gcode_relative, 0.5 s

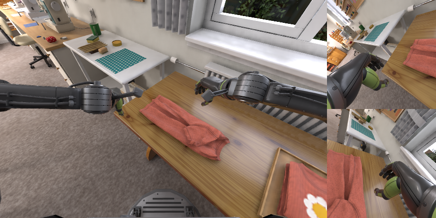R 486 -159 144, 24 10 -97, 93 27 25, 43, tips 15 18 124, 21 76 125, 4 76 125, -13 76 122, -28 77 110. L 456 179 114, 14 0 -99, -95 -27 -14, 42, tips 15 -18 124, 21 -75 125, 4 -76 125, -12 -75 122, -28 -78 109. Base. Head 0 49. Camera 100 0 513, 66 0 -75, 0 -100 0

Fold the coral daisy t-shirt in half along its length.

T1 G91 G1 X44.9 Y39.1 Z-4.5 A1.3 B3.6 C7.4 S42.7
T2 G91 G1 X9.7 Y-25.4 Z-1.1 A-2.9 B-0.3 C5.0 S42.2
